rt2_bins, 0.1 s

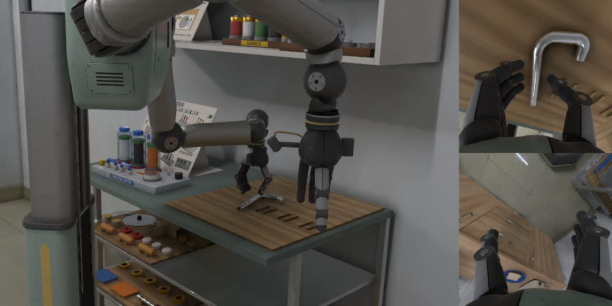R 468 -301 281, 0 0 -100, 0 100 0, 126, tips 0 -75 145, 23 74 147, 0 74 147, -23 74 147. L 358 525 58, -2 1 -100, 91 -42 -2, 38, tips 0 29 145, 23 -27 147, 0 -27 146, -23 -27 147. Base. Camera 341 -1278 614, -4 97 -23, 100 4 2

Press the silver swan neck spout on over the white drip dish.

0 128 128 128 128 128 128 0 128 128 128 128 128 128 128 128 128 128 128 128 128 128 126 128 128 128 177 128 128 128 128 128 128 128 128 128 128 128 128 128 128 128
